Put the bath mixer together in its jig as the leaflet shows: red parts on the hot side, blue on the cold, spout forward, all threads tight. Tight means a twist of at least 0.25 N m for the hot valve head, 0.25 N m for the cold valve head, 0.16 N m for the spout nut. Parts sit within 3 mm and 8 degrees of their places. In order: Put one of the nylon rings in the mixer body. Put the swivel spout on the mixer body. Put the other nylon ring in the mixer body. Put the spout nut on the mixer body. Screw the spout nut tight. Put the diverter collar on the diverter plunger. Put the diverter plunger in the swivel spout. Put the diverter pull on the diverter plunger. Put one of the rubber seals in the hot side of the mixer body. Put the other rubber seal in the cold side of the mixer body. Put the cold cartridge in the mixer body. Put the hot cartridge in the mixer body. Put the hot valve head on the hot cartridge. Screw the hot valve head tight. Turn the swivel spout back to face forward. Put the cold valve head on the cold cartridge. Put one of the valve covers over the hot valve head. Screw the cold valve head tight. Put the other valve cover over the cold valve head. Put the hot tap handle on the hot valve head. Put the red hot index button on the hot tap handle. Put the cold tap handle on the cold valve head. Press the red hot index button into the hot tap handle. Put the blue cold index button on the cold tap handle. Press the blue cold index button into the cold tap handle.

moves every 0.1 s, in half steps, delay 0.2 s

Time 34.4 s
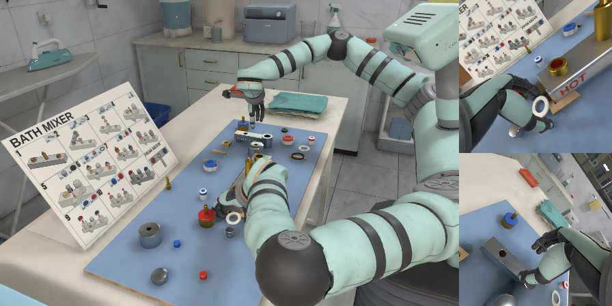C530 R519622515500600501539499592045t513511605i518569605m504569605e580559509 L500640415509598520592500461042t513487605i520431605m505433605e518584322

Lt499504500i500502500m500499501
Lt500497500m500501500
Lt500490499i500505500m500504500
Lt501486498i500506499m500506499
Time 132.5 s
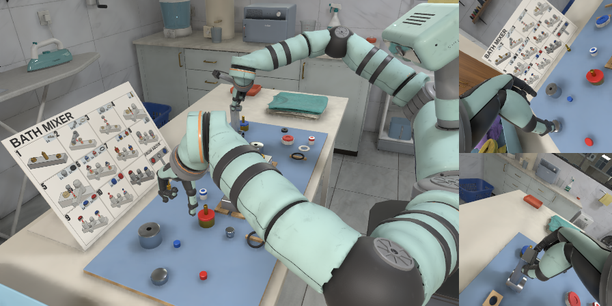C530 R502611524472595512539499592013t513521604i513557605m505537553e579556505 L473602379500600500582500443037t513495605i512427605m505463562e534570305

R516494494499500502500
R519494493
R519494493
R519496493501500502500
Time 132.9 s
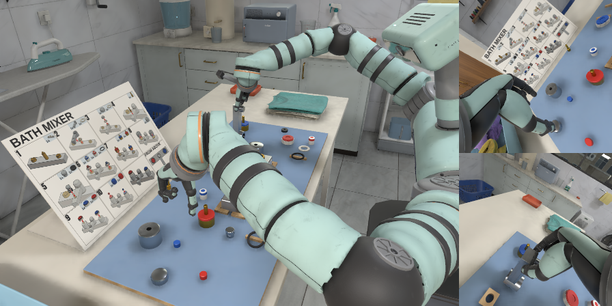C530 R505611523470595513539500592013t513521604i513557605m505537553e581554507 L473602379500600500582500443037t513495605i512427605m505463562e534570305

R521496492
R525496493
R525498493
R528500491499502502500
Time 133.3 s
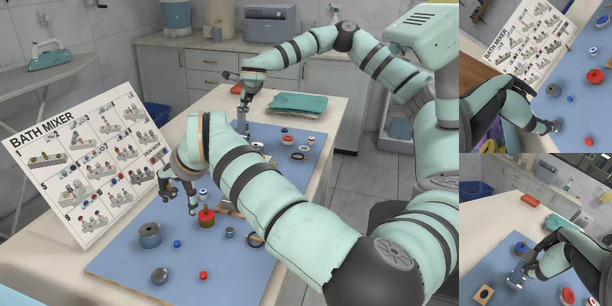C530 R509611522469594514539499592013t513521604i513557605m505537553e584552509 L473602379500600500582500443037t513495605i512427605m505463562e534570305

R530502490
R530508490502500501500
R528510490
R519508493498500499500
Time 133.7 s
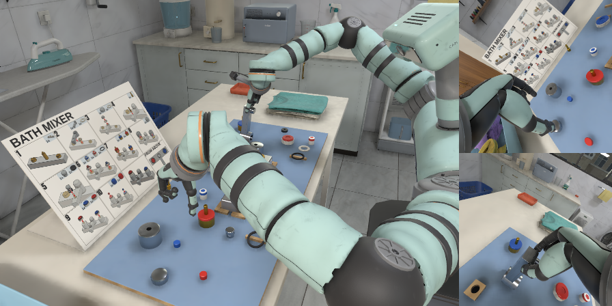C530 R515611519468594514540500592013t514521605i513556605m505537553e588551511 L473601379500600500582500443037t513495605i512427605m505463562e533570305

R508506500498500499500
hold
hold
R514508496
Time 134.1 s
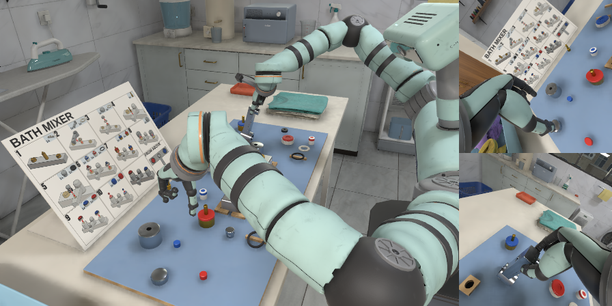C530 R518612518467593514539500592013t514521605i513556605m505537553e590550512 L473602379500600500582500443037t513495605i512427605m505463562e533570305

R528514490500500500500
R533518489
R531520488499500502500
R528522490
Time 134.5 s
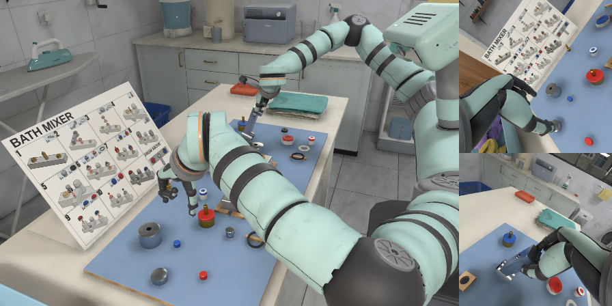C530 R521614516467593514539500592013t514521605i513556605m505537553e591549513 L473602379500600500582500443037t513495605i512427605m505463562e533570305

R528524491500502500500
R527526493502502501500
R524530495t499513497
R520534495500500500500
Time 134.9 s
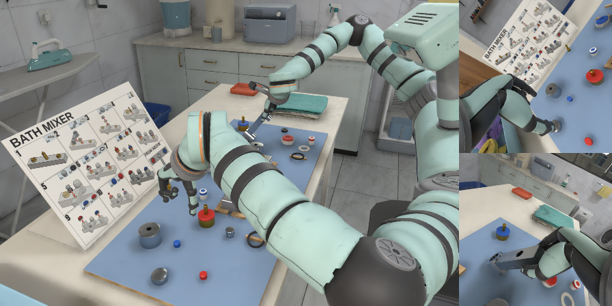C530 R528618513465592516540500592013t514521605i513556605m505538553e594550516 L474601379500600500582500443037t513495605i512427605m505463562e533570306

R515536498
R511536499
R510528495499500502500t502515497
R512522493
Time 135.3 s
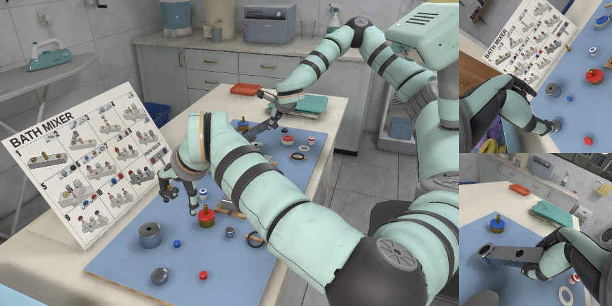C530 R532624512465592516540499592014t512520605i513556605m505538553e594552517 L473602379500600500582500443037t513495605i512427605m505463562e533570306

R514520496
R513520498
R511520499500498500500
R507518498
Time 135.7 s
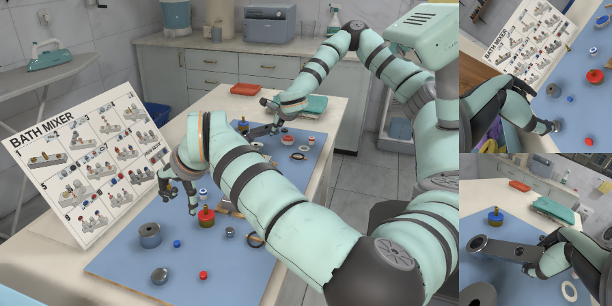C530 R534629511463592516540500592010t513523605i514553605m505538553e594554518 L473601379500600500582500443037t513495605i512427605m505463562e533570305

R504516499500500500500
R504516499500500500500
R505512497499500502500t500511497i500492498
R505510497501500502500
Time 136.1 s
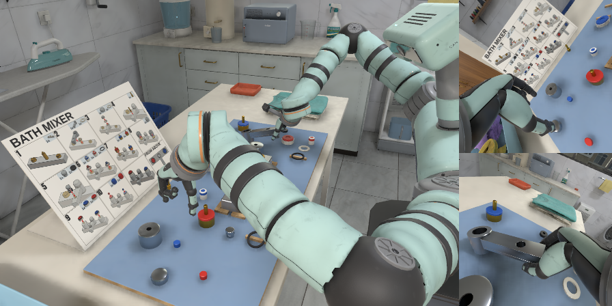C530 R535634511462591516540500592006t514525604i514551604m505538553e593556519 L473602379500600500582500443037t513495605i512427605m505463562e533570305

R504510499
Ri501491497
R502502501
hold
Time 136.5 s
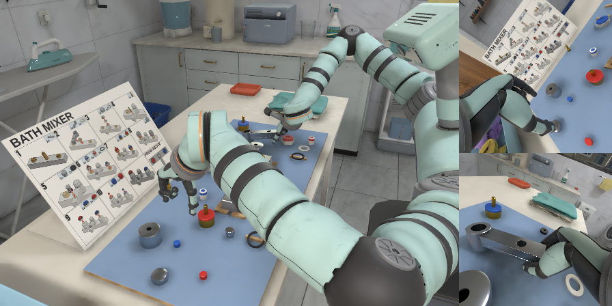C530 R536636510461590517540500592007t515525604i513551605m505538553e592558519 L473601379500600500582500443037t513495605i512427605m505463562e533570305

hold
hold
R500506500t500519493i503483493
R500512500t501529487i505474487
R500514500t501530485i504473485
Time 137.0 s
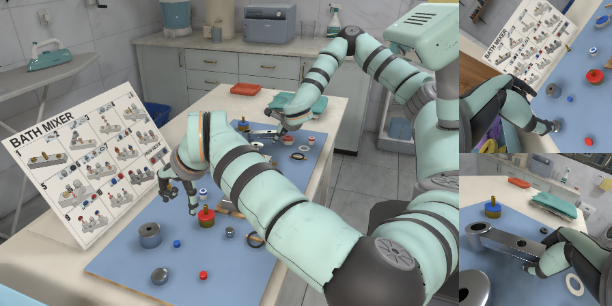C530 R536636510461590517540500592007t515525604i513551605m505538553e591558519 L473601379500600500582500443037t513495605i512427605m505463562e533570305

R500516500i504472485
R500518500t500530486
R499516502
R499510502
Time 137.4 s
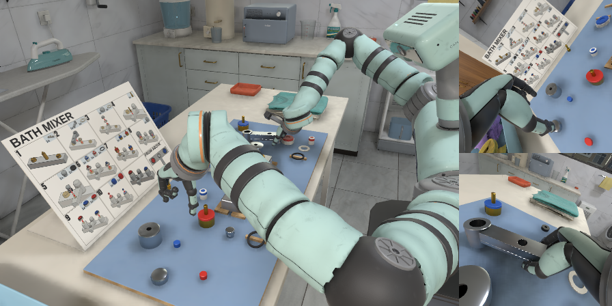C530 R536639510460590518540499592005t517527604i515551605m506538553e590560519 L474601379500600500582500443037t513495605i512427605m505463562e533570305

R499508502t499523490i503478489
Rt499508498i501492498m500500499
Rt500499500i500501500m500501500
Rm500500501
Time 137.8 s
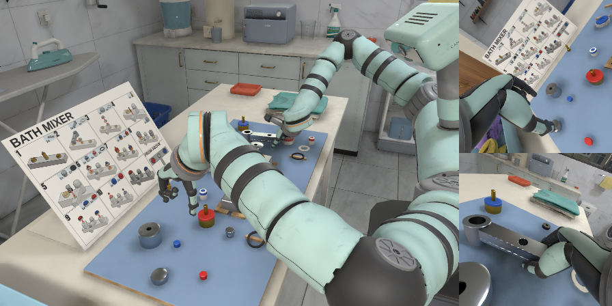C530 R536641510460590518540499592005t517527604i514551605m506538553e589561519 L474601379500600500582500443037t513495605i512427605m505463562e533570306

Rt499499499i500502500m500500501
Rt499499500i500503501
Rt498495500i500507501m500500502
Rt496488500i499516501m500501504
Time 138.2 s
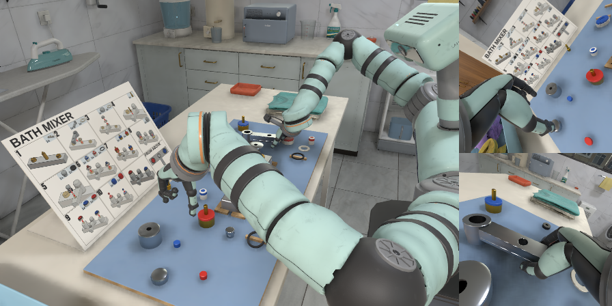C530 R536641510461590518540499592009t518524604i515552604m506538553e589561518 L473602379500600500582500443037t513495605i512427605m505463562e533570306

Rt494482500i498523501m499499506
Rt493481500i497526500m499498509
Rt493483499i497524499
Rt493486499i497520498m500500507
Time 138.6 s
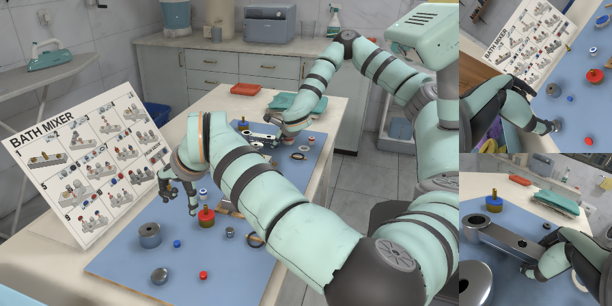C530 R536641510461590518540499592018t517517604i515558604m506538557e589561518 L473602379500600500582500443037t513495605i512427605m505463562e533570306

Rt493488499i497513498
Rt496497501i500495501m500501501
Rt498511500i502478501m500500498
Rt499523497i503466498m500500497
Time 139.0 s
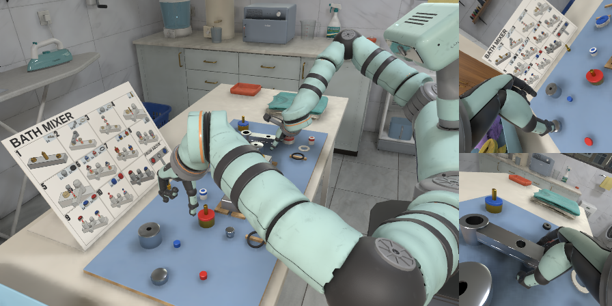C530 R536641510461590517540500592038t515508604i511583603m505536564e589561519 L473601379500600500582500443037t513495605i512427605m505463562e533570306

Rt500533492i504461492
R501506502t500525494i503470494m500500497
R500488500t498483502i499508501m500501501
R502466501498500499500t498476503i498516502
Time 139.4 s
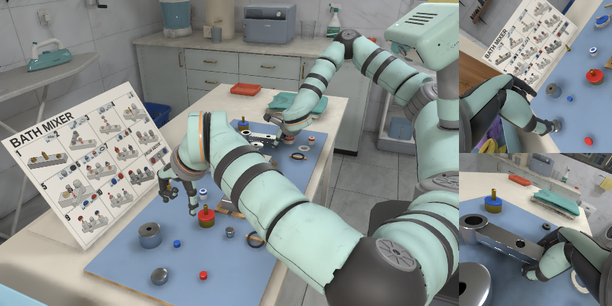C530 R536641510461591518540499592009t514527602i514560604m505536562e589561519 L474601379500600500582500443037t513495605i512427605m505463562e533570306

R502452501495500490500t498475501i497518501
R502452501490500478500t500489500i499508500
R495460503489500474500t500501500i500499500
R488466505489500474500
